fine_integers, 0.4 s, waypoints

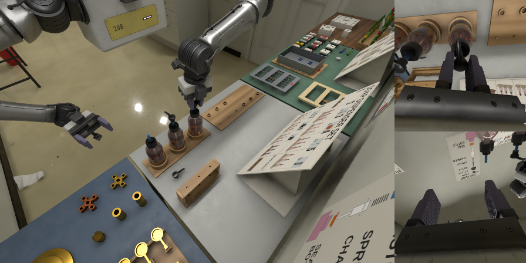R 288 -329 150, 97 25 1, -25 97 0, 74. L 434 -25 188, -8 -1 -100, 26 96 -3, 22. Base. Camera 789 -329 608, -47 41 -78, 69 73 -3
28826,-32851,15029,-1955,15548,1968,7419,43439,-2465,18793,-4087,-30311,269,2200,0,0,0

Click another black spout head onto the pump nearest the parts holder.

28769,-32793,15055,-1977,15595,2021,7419,43342,-2504,18761,-4086,-30302,268,3201,-1,34,3
